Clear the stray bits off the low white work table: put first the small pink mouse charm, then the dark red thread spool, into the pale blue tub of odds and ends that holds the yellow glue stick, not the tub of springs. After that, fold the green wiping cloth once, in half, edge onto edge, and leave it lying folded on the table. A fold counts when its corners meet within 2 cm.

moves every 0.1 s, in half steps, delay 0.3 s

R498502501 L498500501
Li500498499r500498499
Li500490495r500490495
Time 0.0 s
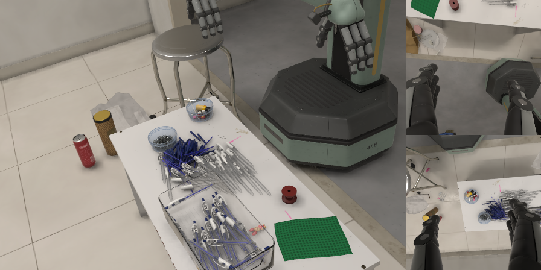C538 R483619541500600500542500409126t500425645i523574647m500574647r477574647e511548611 L566625483499600500458500591126t500576645i523426647m500426647r477426647e637538506

Li500486493r500486493
Li500481489r500481489
Li500485491r500485491
L496502500i500488492r500488492
R496502500 Li500491493r500491493
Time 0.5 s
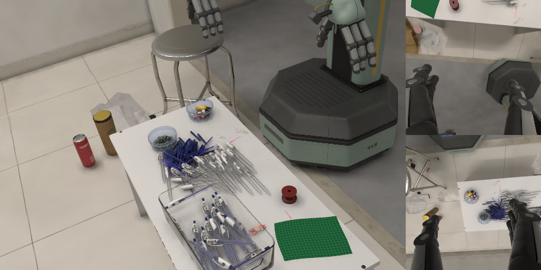C538 R483619541500600500542500409126t500425645i523574647m500574647r477574647e511548611 L567625483499600500458500591126t500576645i523415641m500426647r477415641e637538506

hold
R500502500
R501502520 L499500498t500496500m500504500
R501502548e471464565 L497500493t500493500m500507500
R500500575e465450594 L493500490t500490500m500510500
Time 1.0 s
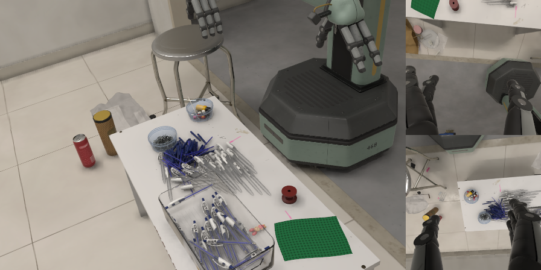C538 R483619541500600500543500409126t500425645i523574647m500574647r477574647e511549611 L566625483499600500458500591126t500576645i523398630m500426647r477398630e637538506

R504500591e463456604 L493500490t500489500m500510500
R505502595 L495502489t500491500m500510500
R505500598e474470603 L494502487t500492500m500510500
R504500596e487470599 L494500487t500494500m500511500
R503502598e489478598 L495500489t500494499m500511500
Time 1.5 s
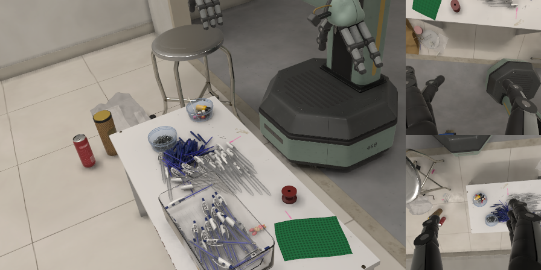C538 R483619555500600500543500410126t500425645i523574647m500574647r477574647e503540628 L566625481499600500458500591111t500565645i523398629m500437647r477398629e635538505

R504502596e488490596 L493500490t500494499m500511497
R504502596e492494595 L492502488t500493499m500511493
R502502588e497496586 L494500487t500492500m500511489
R502502574e501498571 L495500489t500491499m500510487
R502502550 L496502491t500491495m500510490
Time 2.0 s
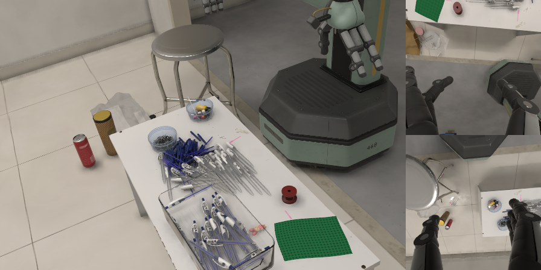C538 R485619584500600500543500409126t500425645i523574647m500574647r477574647e497535655 L564625477499600500458500591081t500554645i523398629m500456645r477398629e634538505

R499502521 Lt500491492m500510495
R497502504 Lt500491489m500503498
Lt500491488m500503500
Lt500490491m500503500
Lt500491495
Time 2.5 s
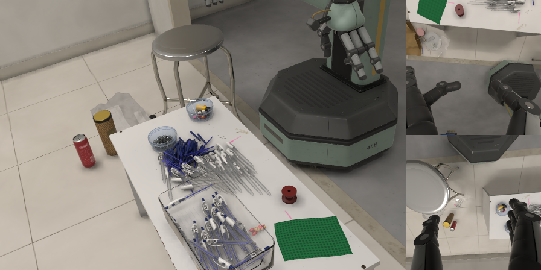C538 R486619597500600500543500410126t500425645i523574647m500574647r477574647e497535671 L564625475499600500458500591051t500541640i523398629m500473631r477398629e632538504

Lt500493499
R496504502 L495500503t500503504m500505499
Lt500497501m500501500
hold
R496502500
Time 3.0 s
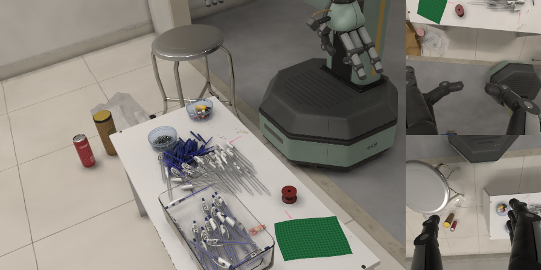C538 R486619597500600500543500409126t500425645i523574647m500574647r477574647e497535671 L564625475499600500458500591035t500528629i523398629m500476631r477398629e632538504

Lt500498499m500499500
R498502501
L499502498
L501502493501498502500
L502502486500494504500
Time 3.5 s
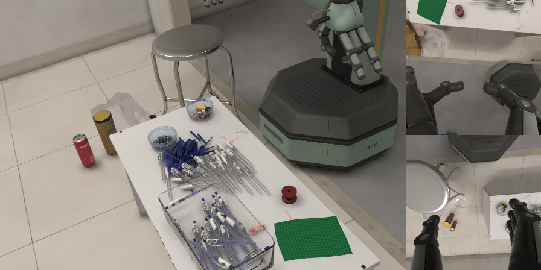C538 R485619597500600500543500409126t500425645i523574647m500574647r477574647e496535671 L563625475499600500458500591032t500526629i523398629m500477630r477398629e632537504

L506502480502492508500
L509504473503490510500
L510506466503486512500
L512510461504484513500
L517516456502484514500e543544484
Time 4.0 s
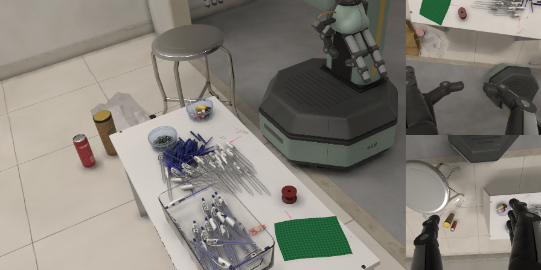C538 R485619597500600500543500409126t500425645i523574647m500574647r477574647e496535671 L564625472495600500455497589032t500526629i523398629m500476630r477398629e634539503

L518522454503482516500e547554482
L519528451506482517500e544558481
L518536449508482516500e540562481
L514544451508482516500e534566479
L510554455510482515500e529572477
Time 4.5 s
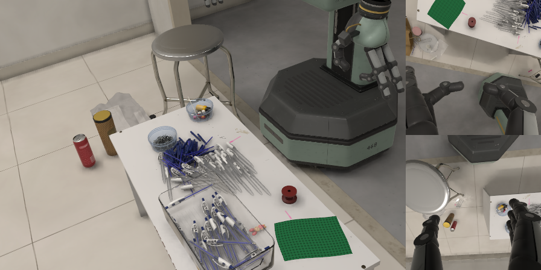C538 R485619597500600500543500409126t500425645i523574647m500574647r477574647e496535671 L569628461482598502443487581032t500526629i523398629m500476630r477398629e644550499

L504564458510484515500e522574476
L497570461511484513500e512578474
L491574467510486511500e502580472
L480580472509490509500e493578472
L471584476510492506500e479572470
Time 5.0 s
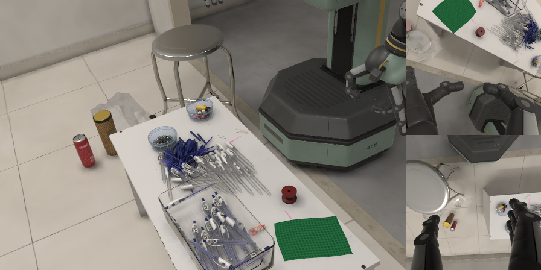C538 R485619597500600500543500409126t500425645i523574647m500574647r477574647e496535671 L573643447464593507433469568032t500526629i523398629m500476630r477398629e652568493

L463582482508494503500e473568471
L454576487504498500500e459562471
L446572488504500498500e452552470
L444566489501502497500e447542472
L442556490498504496500e442536477
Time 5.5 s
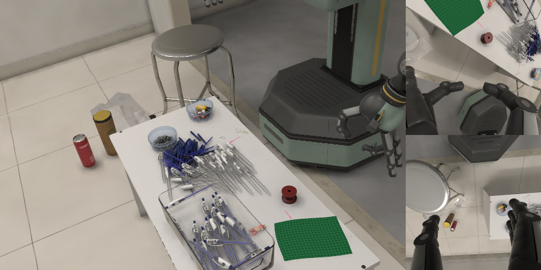C538 R485619597500600500543500409126t500425645i523574647m500574647r477574647e496535671 L566665440457590513431459559032t500526629i523398629m500476630r477398629e648589484

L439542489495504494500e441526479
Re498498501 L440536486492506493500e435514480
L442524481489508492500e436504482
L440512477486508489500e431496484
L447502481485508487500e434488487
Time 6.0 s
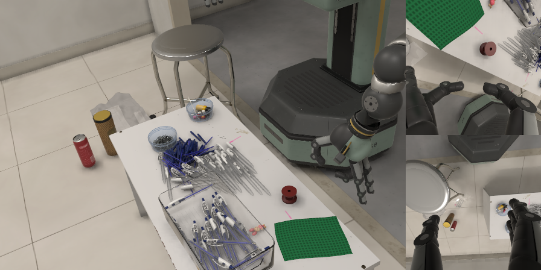C538 R485619597500600500543500409126t500425645i523574647m500574647r477574647e496535671 L550680437461591514431461561032t500526629i523398629m500476630r477398629e632601477

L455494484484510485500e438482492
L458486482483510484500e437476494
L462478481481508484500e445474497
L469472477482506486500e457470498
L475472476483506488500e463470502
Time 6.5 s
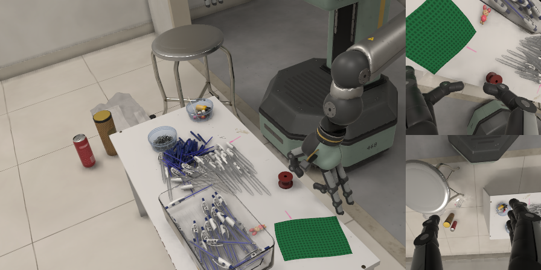C538 R485619597500600500543500409126t500425645i523574647m500574647r477574647e496535671 L537681432472596506433477571032t500526629i523398629m500476630r477398629e614600473

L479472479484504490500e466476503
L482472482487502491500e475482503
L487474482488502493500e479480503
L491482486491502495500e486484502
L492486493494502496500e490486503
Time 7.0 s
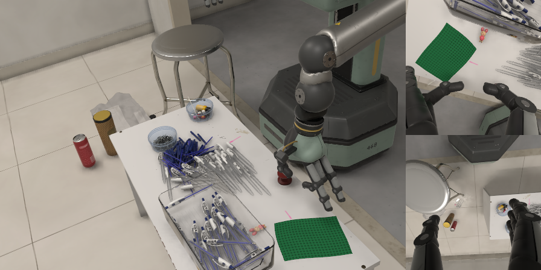C538 R485619597500600500543500409126t500425645i523574647m500574647r477574647e496535671 L530674426483598492436495576032t500526629i523398629m500476630r477398629e601592473

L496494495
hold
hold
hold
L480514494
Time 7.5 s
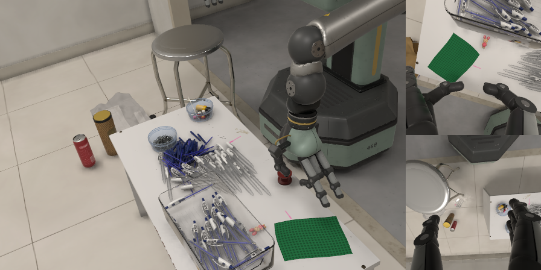C538 R485619597500600500543500409126t500425645i523574647m500574647r477574647e496535671 L529670423486598487437502577032t500526629i523398629m500476630r477398629e597589474

L463530487e452502507
L446542479500502500500e425508514
L437546475498504501500
L435554476497504499500
L438562477
L451566481e404560546
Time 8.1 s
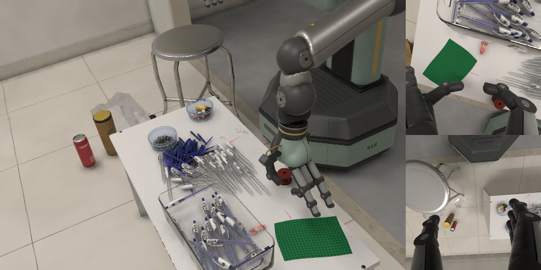C538 R485619597500600500542500409126t500425645i523574647m500574647r477574647e496535671 L522675420486598487437501578032t500526629i523398629m500476630r477398629e586590475

L465566483e424568545
L478552486498500501500e451564537
L485540492e476550525
L491522495e492526511
hold
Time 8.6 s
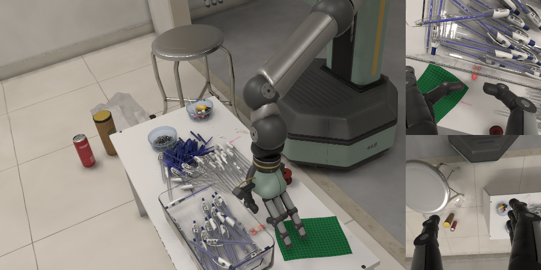C538 R485619597500600500543500410126t500425645i523574647m500574647r477574647e496535671 L508691415486598487438502579032t500526629i523398629m500476630r477398629e559605486

hold
hold
hold
hold
L499502498500502500500
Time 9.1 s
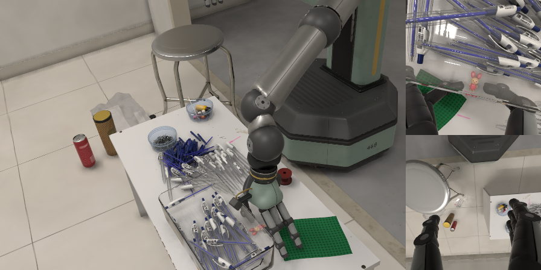C538 R485619597500600500542500409126t500425645i523574647m500574647r477574647e496535671 L506697414486598487439502579032t500526629i523398629m500476630r477398629e555612490

L499504498
hold
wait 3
L497506499499498498500
L497510499
L497514499497500499500
